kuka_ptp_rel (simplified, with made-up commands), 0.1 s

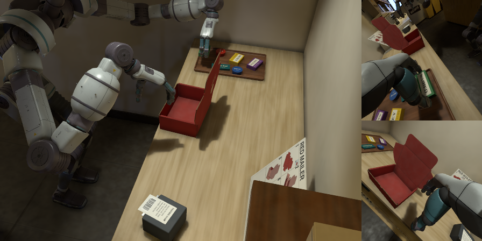R joints 73 47 -25 133 54 -101 38, 618 -201 1030, 0 0 -100, 97 25 0, 101, tips 22 -2 154, 30 118 155, 6 119 155. L joints 70 50 -18 81 91 -102 -72, 717 444 888, 0 0 -100, -4 100 0, 85, tips 22 -3 154, 30 -108 155, 6 -108 155. Torso joints 401. Base. Camera 969 -1324 1979, -15 72 -67, 97 23 2

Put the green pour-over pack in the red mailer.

R: GRIP(100.8)
L: GRIP(69.7)
